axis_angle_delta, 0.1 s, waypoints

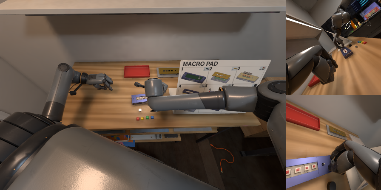R 497 87 41, 0 0 -100, 98 -19 0, 18, tips 16 29 124, 25 64 125, 6 63 124, -13 40 66. L 420 359 66, 25 -47 -85, -40 75 -53, 0, tips 23 -44 81, 23 -47 124, 6 -44 75, -13 -41 67. Head 22 56. Camera 116 27 595, 52 21 -83, 37 -93 0

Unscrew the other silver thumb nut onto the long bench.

right position: 0.0 0.1 0.0; rotation: -0.01 -0.01 -1.00 23.7; gripper: 1.8; thumb: 0.0 -0.1 0.0; index: 0.0 0.1 -0.1; middle: 0.0 0.0 0.0; ring: 0.0 0.0 0.0
left position: 0.0 0.0 0.0; rotation: 0.82 0.57 0.10 0.8; thumb: 0.0 0.0 0.0; index: 0.0 0.0 0.0; middle: 0.0 0.0 0.1; ring: 0.0 0.0 0.0
head: -0.4 0.0
